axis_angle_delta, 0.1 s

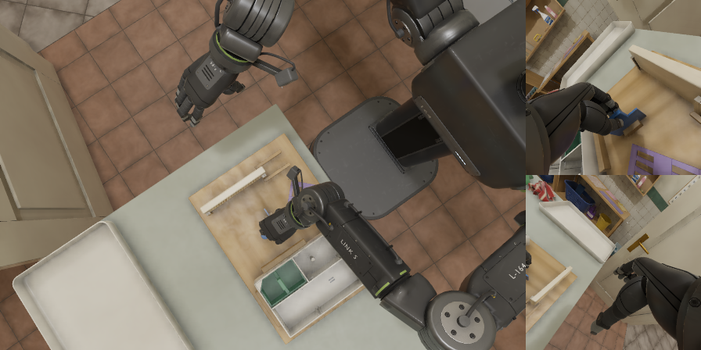R 479 -281 356, 0 0 -100, 100 0 0, 81, tips 13 -10 103, 18 89 104, 3 90 105, -11 90 102, -24 88 86. L 511 -55 76, 0 0 -100, -100 2 0, 4, tips 13 -31 104, 20 -48 105, 6 -47 105, -8 -34 49, -18 -34 44. Base. Camera 517 -92 963, -6 -7 -100, -82 57 0

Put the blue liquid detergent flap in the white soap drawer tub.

right rotation: -0.71 -0.71 -0.01 0.1
left position: -0.1 0.0 1.5; gripper: 0.0; thumb: 0.1 -1.2 -0.5; index: -0.1 0.6 -0.2; middle: -0.1 0.5 -0.2; ring: 0.0 -0.1 -0.2; little: 0.0 -0.1 -0.2
base: 0.0 0.0 0.0
